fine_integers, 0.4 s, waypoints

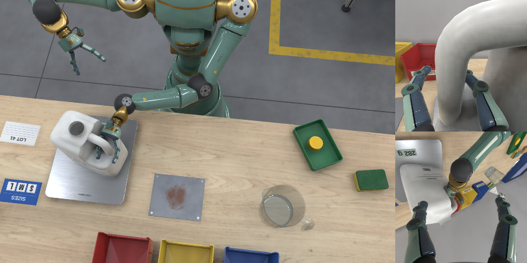R 309 -242 1200, 45 55 -70, -23 84 50, 83, tips 0 -50 96, 0 49 97. L 531 -196 1084, 97 -24 0, -24 -97 3, 36, tips 0 3 101, 0 -44 97. Camera 790 113 2046, -35 -4 -94, -11 99 0
30928,-24162,120029,-1234,24967,7657,8320,0,-4954,9643,0,4902,9686,53129,-19583,108409,20808,-2211,20812,3551,0,281,10059,0,-4361,9677

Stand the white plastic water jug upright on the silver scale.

30912,-24165,120035,-1233,24967,7649,8320,0,-4950,9645,0,4898,9687,46673,-18693,108554,20810,-2226,20816,3549,0,279,10036,0,-4420,9671
